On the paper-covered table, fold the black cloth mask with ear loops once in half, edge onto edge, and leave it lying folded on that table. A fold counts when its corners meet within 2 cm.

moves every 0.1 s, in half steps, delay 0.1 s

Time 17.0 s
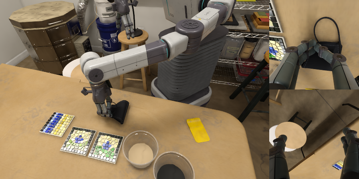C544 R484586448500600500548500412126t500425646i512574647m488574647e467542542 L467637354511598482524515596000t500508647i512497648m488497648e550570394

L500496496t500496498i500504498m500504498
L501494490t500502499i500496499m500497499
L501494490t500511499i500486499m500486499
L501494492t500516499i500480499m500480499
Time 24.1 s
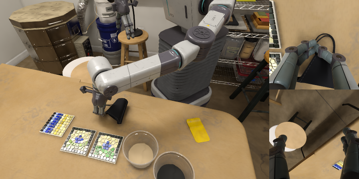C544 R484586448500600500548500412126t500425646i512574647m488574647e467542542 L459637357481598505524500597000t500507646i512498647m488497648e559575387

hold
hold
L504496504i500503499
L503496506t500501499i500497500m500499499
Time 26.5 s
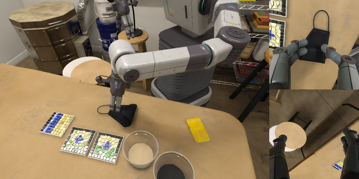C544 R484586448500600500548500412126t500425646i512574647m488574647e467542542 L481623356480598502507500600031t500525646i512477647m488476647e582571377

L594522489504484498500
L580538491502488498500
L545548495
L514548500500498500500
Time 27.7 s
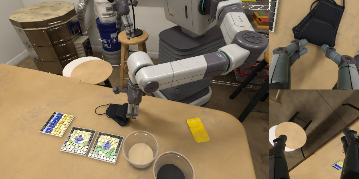C544 R484586448500600500548500412126t500425646i512574647m488574647e467542542 L491633355480598501496498600031t500525646i512477647m488476647e596575374

L481500508
L485504506
L489506505
L491504505
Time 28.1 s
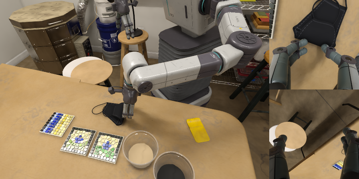C544 R484586448500600500548500412126t500425646i512574647m488574647e467542542 L487634356480598501496498600031t500525646i512477647m488476647e592575375

hold
hold
hold
hold
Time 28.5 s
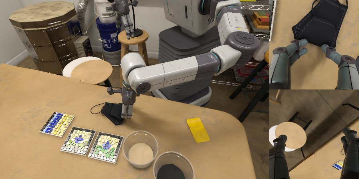C544 R484586448500600500548500412126t500425646i512574647m488574647e467542542 L486635356480598501496498600031t500525646i512477647m488476647e590576375

hold
hold
L502496502500498500500
L500490502500490498500t500505500i500494500m500495500
L500486504500482496500t500511500i500488500m500489500
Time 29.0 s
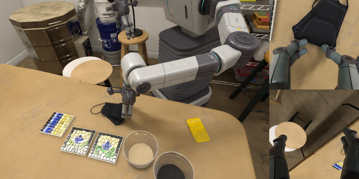C544 R484586448500600500548500412126t500425646i512574647m488574647e467542542 L486635356481598501494498600033t500526646i512476647m488476647e590576375

L497480506499476494500t500516500i500483500m500484500
L497478506499470494500t500518500i500481500m500482500
L495474505499466492500t500519500i500481500m500481500
L496474504499466492500t500519499i500481499m500481499
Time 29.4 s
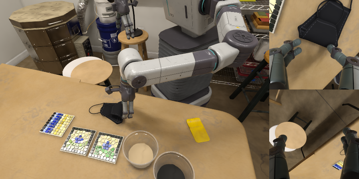C544 R484586448500600500548500412126t500425646i512574647m488574647e467542542 L485631356485599497473499596071t500545646i512456647m488457647e587574375

L496474504499468492500i500486499m500485499
L493474505499468492500
L491474507499466494500m500496500
L491478507499466492500
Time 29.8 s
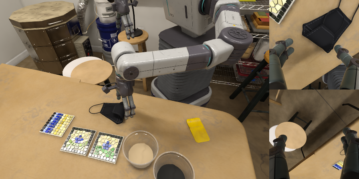C544 R484586448500600500548500412126t500425646i512574647m488574647e467542542 L484626357492599494451501587098t500558645i512443647m488442646e582571376

L489478507499466492500
L485482506499466492500
L483488508499466494500
L483496510499468494500
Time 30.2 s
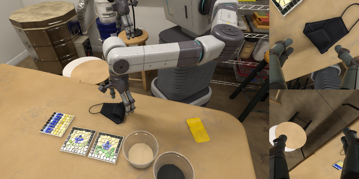C544 R484586448500600500548500412126t500425646i512574647m488574647e467542542 L481624357499600493432505573099t500558645i512442646m488442646e575570379

L483502510499466492500
L483506508499466492500
L483510508499466492500
L487512507499468492500
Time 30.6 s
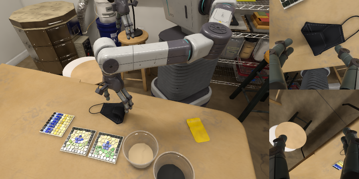C544 R484586448500600500548500412126t500425646i512574647m488574647e467542542 L478625358506600493418509556099t500558645i512442646m488442646e568569382

L489512507499468494500
L489512507499468494500
L491512507499472494500
L495508505500480496500
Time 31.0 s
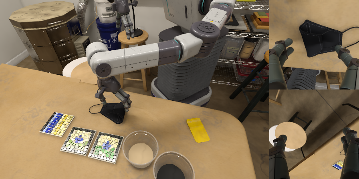C544 R484586448500600500548500412126t500425646i512574647m488574647e467542542 L475629359513599495407514534099t500558645i512442646m488442646e559570387

L500502504500490498500
hold
L502496502
hold
hold
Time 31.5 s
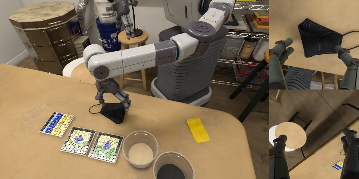C544 R484586448500600500548500412126t500425646i512574647m488574647e467542542 L475630359514599496406515530099t500558645i512442646m488442646e558570388

L500500502
L496502500
L496504498
L494504497498502502500
L496506498
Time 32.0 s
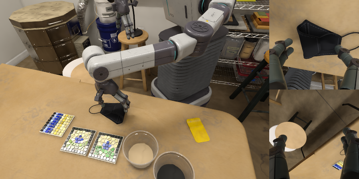C544 R484586448500600500548500412126t500425646i512574647m488574647e467542542 L474631359514599496406515530099t500558645i512442646m488442646e556570389

L498506500
L500508502
L502508502
L502506502
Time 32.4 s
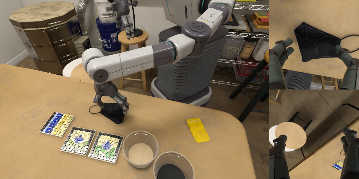C544 R484586448500600500548500412126t500425646i512574647m488574647e467542542 L473633358514599495406515531099t500558645i512442646m488442646e555571390

L502504502
L502504504
L504504504
L504502504
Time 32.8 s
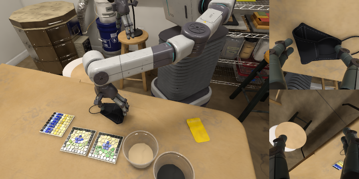C544 R484586448500600500548500412126t500425646i512574647m488574647e467542542 L473635358514599495406515531099t500558645i512442646m488442646e555572390

L504502502
L502502502
hold
hold
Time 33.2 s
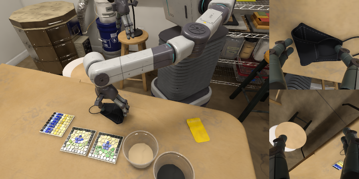C544 R484586448500600500548500412126t500425646i512574647m488574647e467542542 L473636358514599495406515531099t500558645i512442646m488442646e555572390

L504498504t500501500
Lt500501501
hold
Lt500497501i500503500m500503500
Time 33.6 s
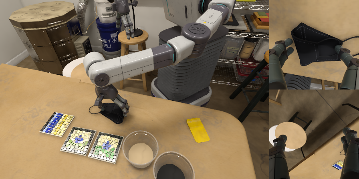C544 R484586448500600500548500412126t500425646i512574647m488574647e467542542 L473636358513599495406514531099t500559646i512442646m488442646e555573390

L502498504500500498500t500491500i500508500m500508500
Lt500488500i500512500m500512500
L502500504498500496500i500513500m500512500
L502498502t500493500i500505500m500511500
L502498504498500496500t500495500i500505500m500505500
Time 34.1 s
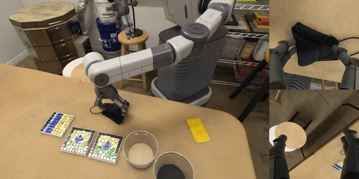C544 R484586448500600500548500412126t500425646i512574647m488574647e467542542 L472636358514599495406515531080t500550646i512453646m488452646e554572391

Lt500495500i500504500m500504500
L502498504498500496500t500500501i500505500m500504500
Lt500485499i500516499m500516499
L500500504t500471494i500526495m500527495
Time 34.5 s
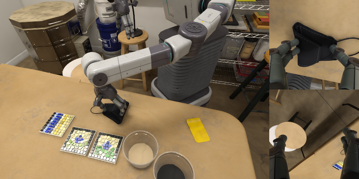C544 R484586448500600500548500412126t500425646i512574647m488574647e467542542 L472636358516599495406517531069t500546646i512459646m488459646e552572393

L502500504498500498500t500469493i500526495m500526495
L502496504i500520496m500520496
Lt500514503i500486503m500485503
Lt500526505i500475504m500474504
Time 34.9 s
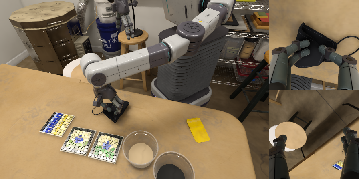C544 R484586448500600500548500412126t500425646i512574647m488574647e467542542 L472637358517598494407518530012t500515640i512485642m488486642e551572393

Li500475504m500474504
hold
Lt500505501
Lt500503501
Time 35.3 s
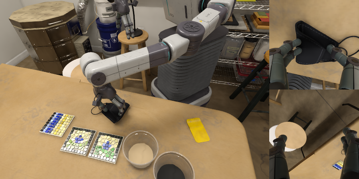C544 R484586448500600500548500412126t500425646i512574647m488574647e467542542 L472636358517598494407518530063t500540645i512460647m488460647e551572393

Lt500503501
L504498502500500502500
L506494503504500515500t500503500
L506490503509498525500
L508486499512496534500t500501500
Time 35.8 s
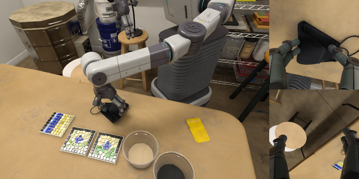C544 R484586448500600500548500412126t500425646i512574647m488574647e467542542 L472636358511599496406512531066t500543646i512459647m488459647e558573388

L506486501510494531500t500499500
L500488500506490521500
L490494503503486506500
L485496504502482500500
